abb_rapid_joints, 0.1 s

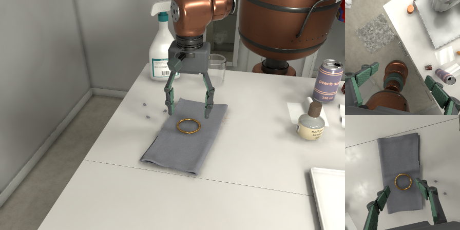R joints 59 114 -79 93 111 -68 33, 370 -754 72, 2 -1 -100, -68 -73 -1, 84. L joints 110 42 -76 83 -69 97 -115, 510 -1 273, 0 0 -100, 0 -100 0, 138. Torso joints 408. Camera 970 -1164 571, -70 42 -58, 52 85 -2
T_ROB_R: MoveAbsJ [58.6,113.7,-78.8,92.8,110.8,-67.5,33.4], vmax, fine, tool0;
T_ROB_R: g_MoveTo 84.1;
T_ROB_L: MoveAbsJ [109.7,41.7,-76.3,82.6,-68.9,96.5,-114.6], vmax, fine, tool0;
T_ROB_L: g_MoveTo 138.0;
Set_torso [407.6];

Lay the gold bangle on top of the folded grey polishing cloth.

T_ROB_R: MoveAbsJ [61.4,116.6,-75.1,94.9,111.1,-73.9,34.9], vmax, fine, tool0;
T_ROB_L: MoveAbsJ [109.7,41.8,-76.3,82.7,-68.9,96.5,-114.6], vmax, fine, tool0;
